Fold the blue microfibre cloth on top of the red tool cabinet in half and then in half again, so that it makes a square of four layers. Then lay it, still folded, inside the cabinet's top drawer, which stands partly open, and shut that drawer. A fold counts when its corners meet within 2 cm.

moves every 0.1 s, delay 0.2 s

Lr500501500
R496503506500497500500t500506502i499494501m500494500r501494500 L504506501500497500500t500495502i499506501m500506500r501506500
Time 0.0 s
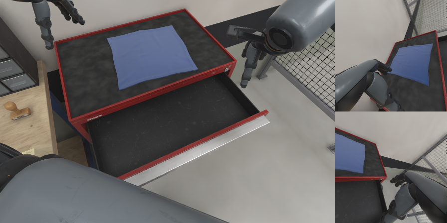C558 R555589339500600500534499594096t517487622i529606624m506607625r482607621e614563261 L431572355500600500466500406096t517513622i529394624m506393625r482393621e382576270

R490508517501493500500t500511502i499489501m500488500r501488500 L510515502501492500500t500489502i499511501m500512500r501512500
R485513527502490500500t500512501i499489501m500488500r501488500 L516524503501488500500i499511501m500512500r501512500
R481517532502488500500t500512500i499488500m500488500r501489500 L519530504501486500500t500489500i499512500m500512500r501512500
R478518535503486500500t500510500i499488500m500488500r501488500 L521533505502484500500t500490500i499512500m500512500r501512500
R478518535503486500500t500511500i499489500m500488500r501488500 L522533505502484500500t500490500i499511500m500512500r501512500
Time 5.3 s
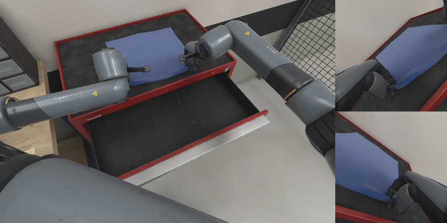C558 R521626382498600509480491598009t516530624i524557625m506554625r487549621e582578283 L460626360499600506526506404004t517466624i524446626m506445625r487448621e390582285

Rt500509499i499494499m500496499 L500504500t501494499i500504499m500501500
R501504501t500510499i499494499m500498499 L500504500t502480493i499513495m500505497
R501504501t501515496i499493498m500495498 Lt504467486i498520491m500509494
Rt503528489i499486494m500491495 Lt506459480i498525488m500512493
Rt506540481i498479490m500487493
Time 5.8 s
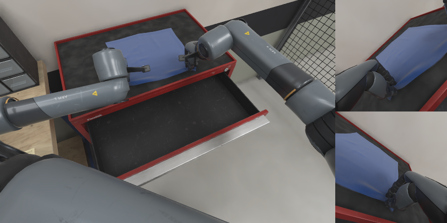C558 R521626382498600509480491598001t516534625i524552625m506550626r487547621e582578284 L460626360499600506526506404002t516466625i524447626m506448625r487452621e390582285

Rt506541479i498478489m500486492 L499503500t506461480
hold
hold
R500495499 L501495500
R500487498 L502487500
R500481498 L503482499
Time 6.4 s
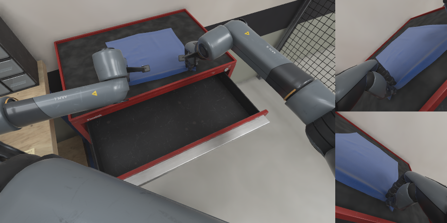C558 R521626382498600509480491598000t516536625i524550625m506550626r487547621e582578283 L460626360499600505526506404000t516464624i524448625m506448625r487452621e390582284

R499481497 L503481498
R499488497 L502487498
hold
hold
hold
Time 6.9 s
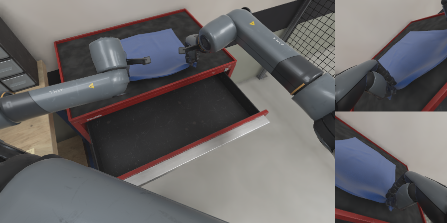C558 R521618380498600509480491598000t515536625i524550625m506550626r487547621e584574284 L462618359499600505526505404000t516464624i524448625m506448625r487452621e390581286

hold
hold
R500486498500501500500 L499487500
R500473497500503500500 L499473502499501500500
R500464496500503500500 L498464502498501500500e499487508
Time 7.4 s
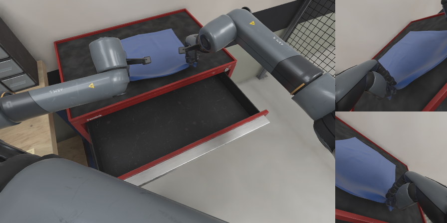C558 R521618380498600508480491598000t515536625i524550625m506550626r487547621e584574283 L461618359499600505526505404000t516464624i524448625m506448625r487452621e390581286

R500462495499503500500 L498461501e501487510
R500460494499504500500 L499460501498500500500e502489511
R500460495499504500500e500484504 L499461502e503490512
R500463496499503499500e499485504 L498464502498500500500e503491511
R500468496499502499500 L498468502e504492511
